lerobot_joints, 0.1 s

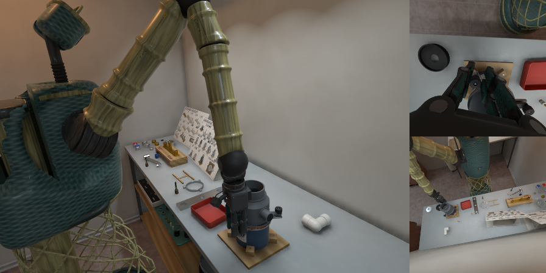R joints 146 21 -49 134 62 -17 92, 355 -583 145, 4 1 -100, 39 92 3, 24. Torso joints 661. Base. Camera -88 -1032 667, 57 75 -32, 78 -62 -7
{"j1.pos": 146.5, "j2.pos": 20.7, "j3.pos": -48.7, "j4.pos": 133.8, "j5.pos": 61.9, "j6.pos": -17.0, "j7.pos": 91.6, "grip.pos": 22, "t1.pos": 660.7, "forward.pos": 0.0, "left.pos": 0.0, "turn_left.pos": 0.0}

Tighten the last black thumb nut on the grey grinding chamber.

{"j1.pos": 146.5, "j2.pos": 20.7, "j3.pos": -48.8, "j4.pos": 133.8, "j5.pos": 61.8, "j6.pos": -17.2, "j7.pos": 91.6, "grip.pos": 9, "t1.pos": 660.8, "forward.pos": 0.0, "left.pos": 0.0, "turn_left.pos": 0.0}
